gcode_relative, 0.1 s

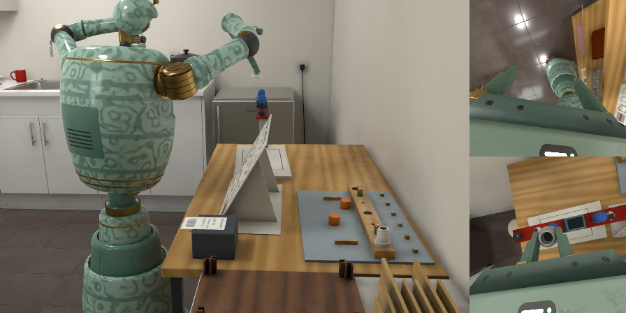R 609 -194 380, 24 -40 -88, -85 -52 1, 31. L 394 295 369, 0 0 -100, 0 -100 0, 110. Base. Camera -1115 -1269 609, 79 55 -28, 56 -82 -2

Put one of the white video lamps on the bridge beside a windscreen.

T1 G91 G1 X4.2 Y11.8 Z-10.4 A-0.2 B-0.4 C0.2 S0.0
